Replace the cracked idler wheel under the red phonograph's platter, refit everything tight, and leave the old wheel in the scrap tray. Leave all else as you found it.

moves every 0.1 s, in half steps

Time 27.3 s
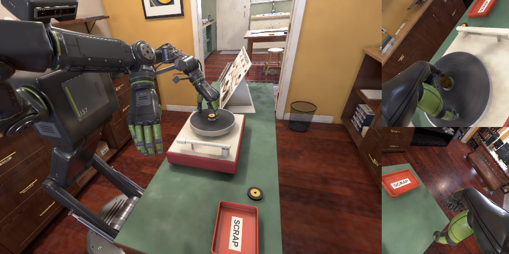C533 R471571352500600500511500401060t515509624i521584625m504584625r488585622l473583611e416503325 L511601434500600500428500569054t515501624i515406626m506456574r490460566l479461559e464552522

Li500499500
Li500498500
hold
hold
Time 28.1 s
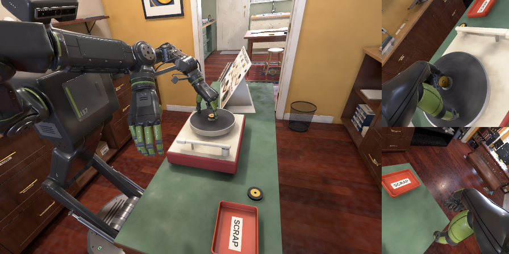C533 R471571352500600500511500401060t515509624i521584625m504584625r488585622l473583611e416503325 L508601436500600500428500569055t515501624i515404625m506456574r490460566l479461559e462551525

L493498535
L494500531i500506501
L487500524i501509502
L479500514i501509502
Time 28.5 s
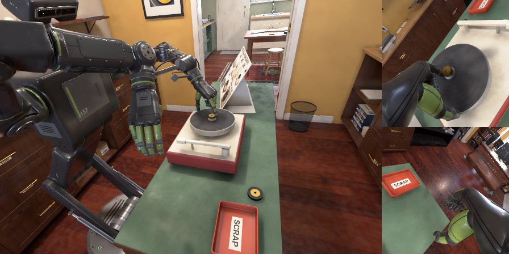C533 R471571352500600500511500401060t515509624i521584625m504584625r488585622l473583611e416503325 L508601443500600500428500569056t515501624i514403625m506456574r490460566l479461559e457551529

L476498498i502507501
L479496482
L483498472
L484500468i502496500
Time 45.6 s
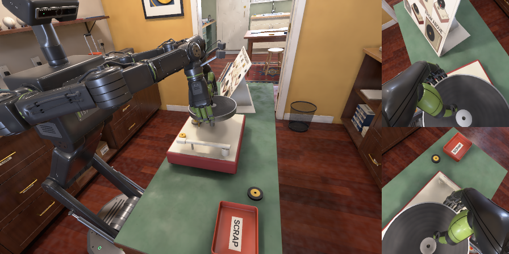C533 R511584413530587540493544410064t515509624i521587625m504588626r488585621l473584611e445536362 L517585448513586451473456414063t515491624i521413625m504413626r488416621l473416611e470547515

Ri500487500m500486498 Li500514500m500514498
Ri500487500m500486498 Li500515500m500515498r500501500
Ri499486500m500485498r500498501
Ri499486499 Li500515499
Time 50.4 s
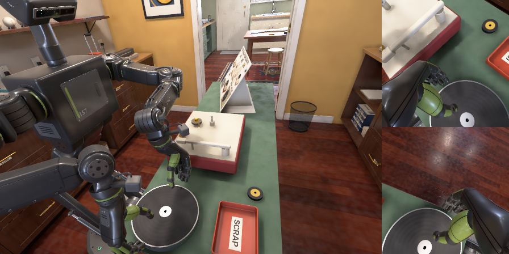C533 R459612315540586532467546417054t515509624i521578626m504578625r487585622l473584611e380550289 L480612355495586449448454428053t515490624i521424625m504421625r488415622l473414610e474558436

R497458504i500506500 L499458504i500492500
R497478504m500503500 L499478504m500498500e500486498
R500492502l500499500 Le500492500
Rl500503499
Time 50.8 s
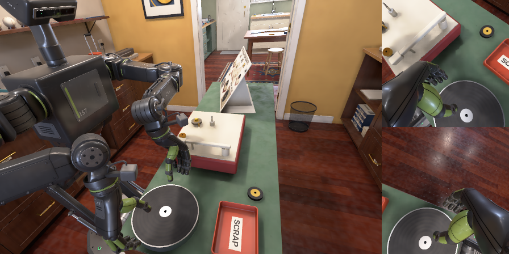C533 R459606315540586532467546417060t515509624i521584626m504584625r487585622l473583611e380549289 L480607355495586449448454428059t515491624i521416625m504416625r488415622l473414610e475555436

hold
hold
hold
R499496506 L499496504
hold
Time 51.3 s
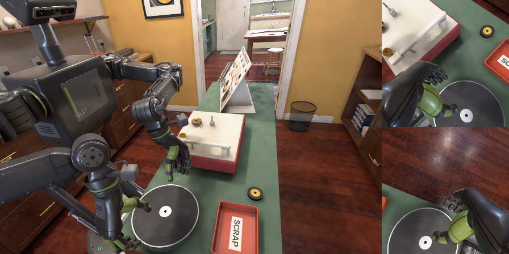C533 R459606315540586532467546417060t515509624i521584626m504584625r487585622l474583611e380549289 L480607355495586449448454428059t515491624i521416625m504416625r488415622l473414610e475555436

L499498504
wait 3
Ri500501500
Rt500495501i500507501m500504501r500493499l499503499
Rt500488501i501512501m501511501r501473488l501484498
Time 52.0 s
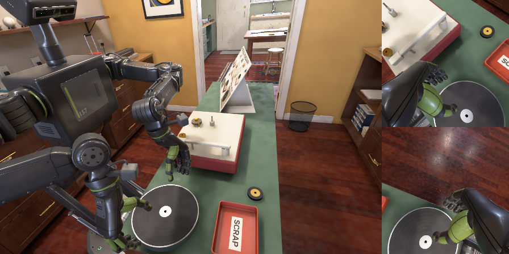C533 R459606316540586532467546417067t515506625i521589626m504586626r487581621l474583611e380549289 L480607355495586449448454428059t515491624i521416625m504416625r488415622l473414610e475555436

Rt500482499i502518499m502517500r502457465l505460482
Rt500484497m502518499r503464451l505457460
Rt500490498i502509498r502483461l503476452
Ri501503499l500494468
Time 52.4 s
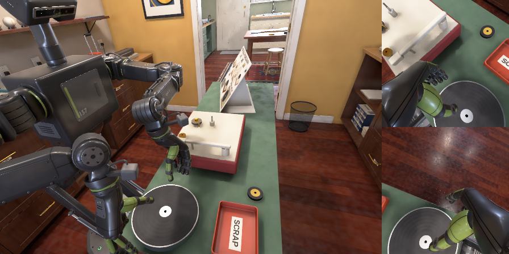C533 R459606316540586532467546417096t515489623i523604625m506605626r490539574l479538574e380549289 L480607355495586449448454428059t515491624i521416625m504416625r488415622l473414610e475555436

Rr500500495l500501487
Rr500501496l501501496
hold
Rr500500498 Lt500501500i500498500m500501500l500501500
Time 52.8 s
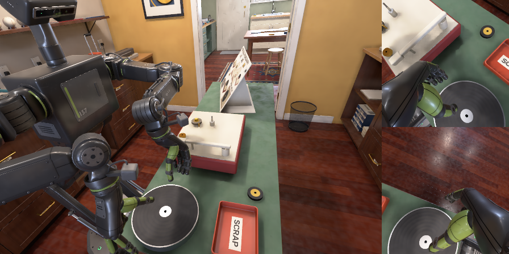C533 R459606316540586532467546417096t515488623i524605625m506606625r490540567l479539560e380549289 L480607355495586449448454428059t515491624i521416625m504416625r488415622l473414610e475555436

Rr500500499 Lt500505501i499493501m500511497r500506498
Lt499513501i496486501m501532479r500525489l502516499
Lt500518499i495482498m502538461r502542467l506539484
Lt500516498i495486497m502526456r502537453l506544460
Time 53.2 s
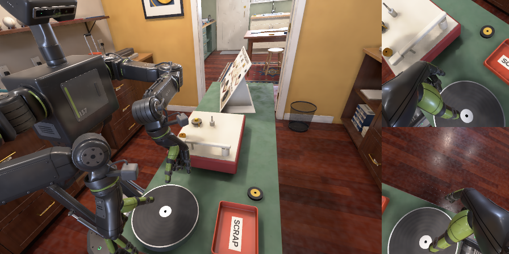C533 R459606316540586532467546417096t515488623i524605625m506606625r490540567l479539560e380549289 L480607355495586449448454428065t515506625i517399626m505452596r488451601l477446604e475555436

Lm501510471r502517459l502526453
Lm500501488r501503477l501506468
Lm500501496l500497487
Lr500501497l500500495
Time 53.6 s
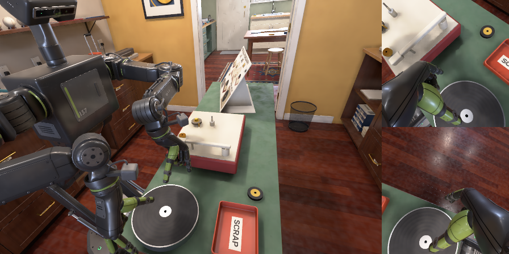C533 R459606316540586532467546417096t515488623i524605625m506606625r490540567l479539560e380549289 L480607355495586449448454428072t515512623i515394624m506456575r490460568l478461562e475555436

R499486504t500517502i500488501m500488500 L499488504t500489502i500511502r500500498l500500497
R499468504 L499470504t500484501m500500499
R500442508500494502500t500514501i500488500m500488500 L502446511502504500500t500486500i500513501l501500499e506458503
R505416517497484504500t500509499i500491499m500488500 L506424521504510499500t500490495i500511493
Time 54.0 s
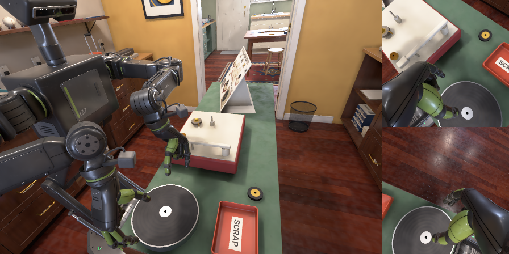C533 R459597316538586533470545416073t515504625i524591626m506593625r490540567l479539560e381546289 L480598357494587451446455428049t515497624i515408626m506457574r490460566l479461560e475550437

R510414532493464505500t500503500i500499500m500497500r500500499 L512422545507520497500t500491489i500511489e512436533
R515434552491442506500t501522498i499489500m500487499r500500497l500500498e531468510 L517440572513532496500t501489484i501511483
R520460567488430508500t500504500i500498500m500498500r500500499l500499500 L521460593517542495500t501491486i501510488
R521480571485424505500t501522497i499488499m500489498r500500498l500500499 L521480604520546493500t501488492i501510493
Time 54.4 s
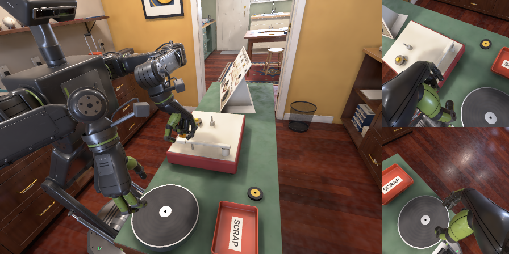C533 R462585328517591538508537408051t516517624i523584626m506584625r490540565l479539559e387540291 L484587374486592462428464441029t516484608i516424608m506457574r490460566l479461560e479539450

R519494573485422505500t499491500i501501500m500501500r500500501l500500501 L522494608520548490500t500492498i500503500
R519498573485422503500 L523496606519548487500t500492498i501507498m500500499r500500498l500500499
R519498573484422499500 L523494606519548487500t500499500i501504500m501500500r500500499l500499500e504486598
R518496577484424497500 L521494608519548487500m500500501r500501500l500499500e497486605
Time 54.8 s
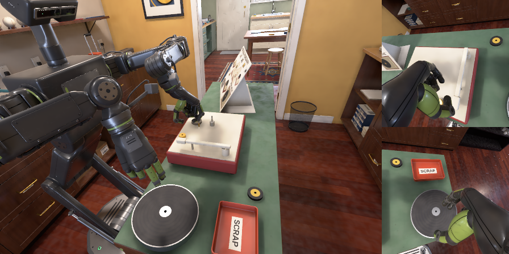C533 R466585344495595530560527425059t515511624i524584626m506584625r490540566l479539559e397538295 L489587398484597482408479468018t516476606i517431607m506457574r490460565l479461559e482537472

R516496578485424495500 L520496610515548485500t500501500m500500501r500500501l500500501e488494610
R514496578487424493500 L522498610514546482500t500499499i500503499e479504620
R512498578487424492500 L522506608512544482500t501488496i502513495m500500497r500499498l500500498e469512622
R512498576488424490500 L521520604512542482500t501498500i499500500m500500499r499500500l501500500e459526619
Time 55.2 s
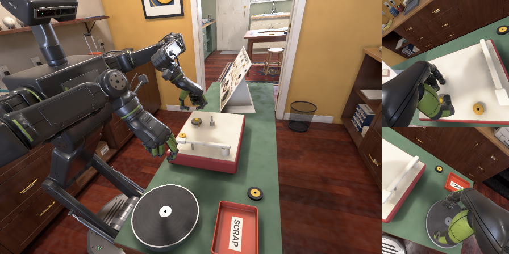C533 R469585361487598513593517469059t515510624i524584626m506584625r490540566l479539559e405537299 L495588422494600496400494500009t517471605i518438605m506457573r490459565l478461559e477537498

R513498574490424488500 L516538590509534485500i499497501r500500501e456538606
R513496574492424486500 L511558573506522491500m500500502r500500501l500500501
R513496570495426485500e526506515 L507562550503512494500
R512498567497428483500e520504512 L503550525i500499500
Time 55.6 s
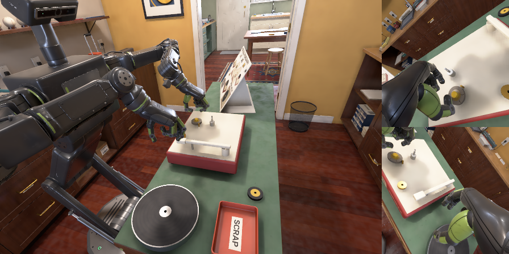C533 R472584377493600501597507525059t515510624i524584626m506584625r490540566l479539559e412538303 L497600437500600500401500516015t517475606i517432608m506457574r490460566l478461560e468545517

R510498557499438486500e520512512 L500530508
R505498540500456490500e515512509 L498512502
R502498523501474494500
hold
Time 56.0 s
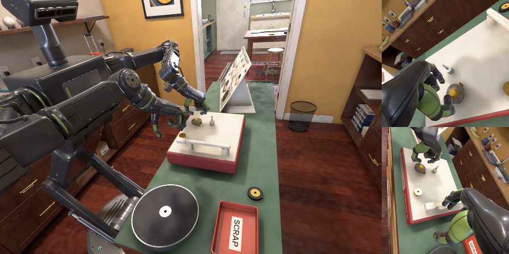C533 R474585385499600499585501552059t515510624i524584626m506584625r490540566l479539559e416540305 L498603438500600500401500515016t518475606i517431608m506457575r490460566l478461560e467547518

hold
hold
L498498500
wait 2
R496498497 L496498497
R497498495
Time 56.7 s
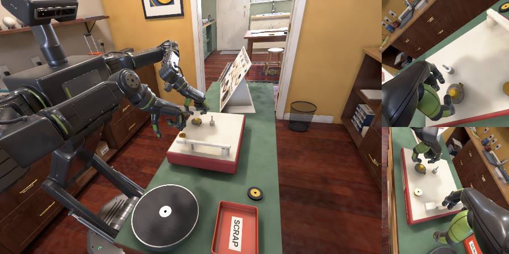C533 R474585384500600499586501552059t515510624i524584626m506584625r490540566l479539559e415540305 L497603438500600500401500515016t518475606i517431608m506457575r490460566l478461560e467547518

L498498498
hold
hold
L492516499
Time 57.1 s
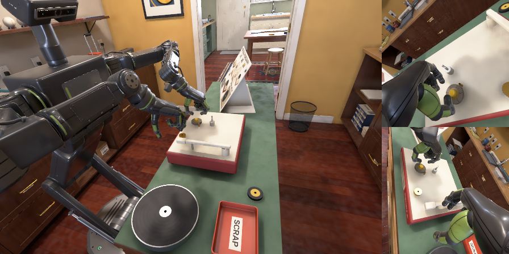C533 R474585384499600499586501552059t515510624i524584626m506584625r490540566l479539559e415540305 L498603437500600500401500515016t518475606i517431608m506457575r490460566l478461560e468547518

L488534498
L490536498
L494526499
L498512500
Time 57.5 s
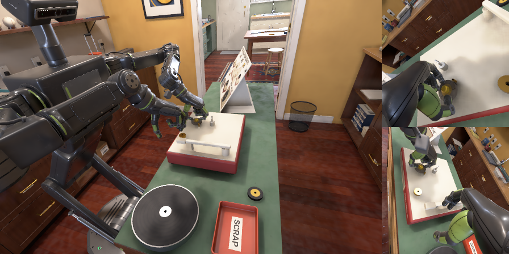C533 R474585384499600499586501552059t515510624i524584626m506584625r490540566l479539559e415540305 L496610437500600500401500515016t517475606i517431608m506457575r490460566l478461560e468551517

L498502500
hold
hold
Lt500495500i500504501
hold
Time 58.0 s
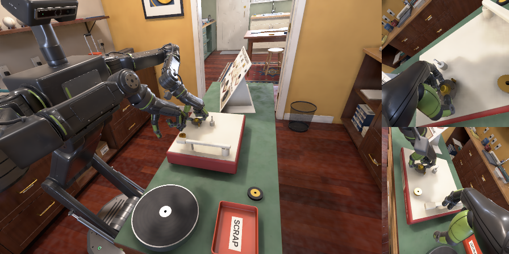C533 R474585384499600499586501552059t515510624i524584626m506584625r490540566l479539559e415540305 L496611437500600500401500515013t517473606i517433608m506457575r490460566l478461560e468551517

Li500505500
Li501505500
Lt500499500i501505500
Lt500503500i501505500
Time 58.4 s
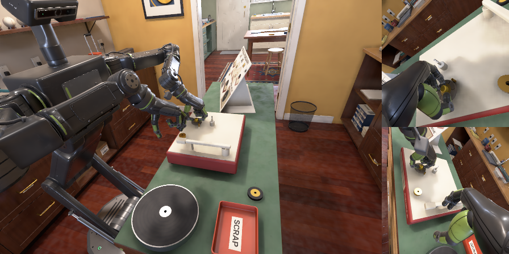C533 R474585384499600499586501552059t515510624i524584626m506584625r490540566l479539559e415540305 L496611437500600500401500515007t517470606i518438608m506457575r490460566l478461560e468551517

Li500505500
Lt500496498i500504498m500500499
Lt501484493i502513492m500500497r500500497l501500498
Lt503475487i505521485
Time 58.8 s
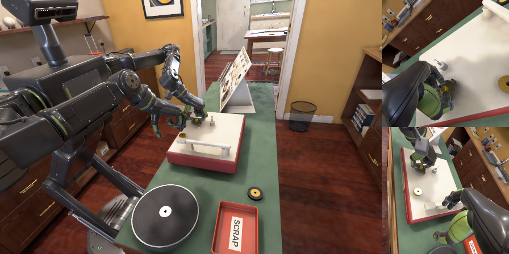C533 R474585384499600499586501552059t515510624i524584626m506584625r490540566l479539559e415540305 L496611437500600500401500515004t518467605i518440607m506457573r490460565l479461559e468551517

Lt503477487i505522484m500500497r500500497l501500497
Lt504476485i506525482m500500497r500500497
Lt503476485m500500497l501500498
L496498499m500500497r500500497l500500498
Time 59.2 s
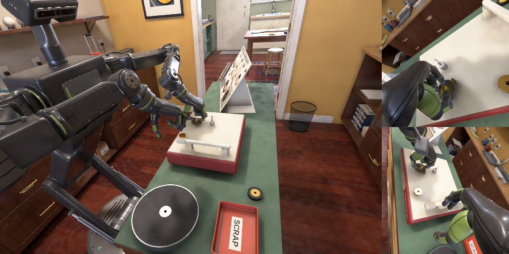C533 R474585384500600499586501552059t515510624i524584626m506584625r490540566l479539559e415540305 L496611437500600500401500515002t518465606i518439608m506457569r490460561l479461556e468551517

L496496499m500500497r500500497l500500498
L496492499
L496488499i506526480m500500497r500499497l500499498
L496486499
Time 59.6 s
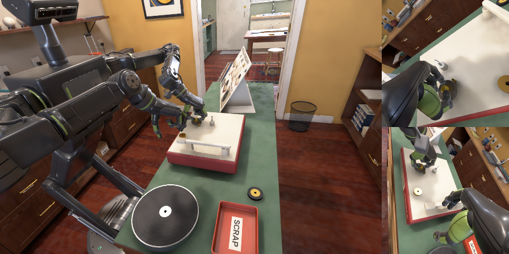C533 R474585384499600499586501552059t515510624i524584626m506584625r490540566l479539559e415540305 L496610437500600500401500515002t518465606i518439609m506457566r490459558l479460553e468551517

L496488499
Li506526479m500499498r500499498l500499498
L498496498t502479485i506525480
Lt502483488i505522484m500499498l500499498
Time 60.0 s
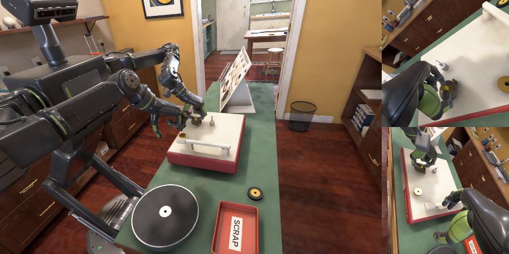C533 R474585384500600499586501552059t515510624i524584626m506584625r490540566l479539559e415540305 L496609437500600500401500515003t518465606i518439609m506456563r490458556l478459551e468550517

Lt501487492i504518488m500499497r499499498l500499498
Lt500491494i503514491m500499498
Lt499493496i502510494r499498499
Lt499496497i501508495m500500501
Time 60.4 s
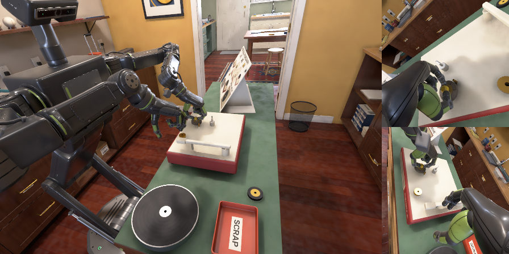C533 R474585384499600499586501552059t515510624i524584626m506584625r490540566l479539559e415540305 L496609437500600500401500515004t518466606i519440608m506455561r490457555l478458550e468550517

L498494500t499497498i500507496r500499501l500500501
L498492500t500498499i501506497
L498486500t499499499i501505497
L498480502m500500501l501501501
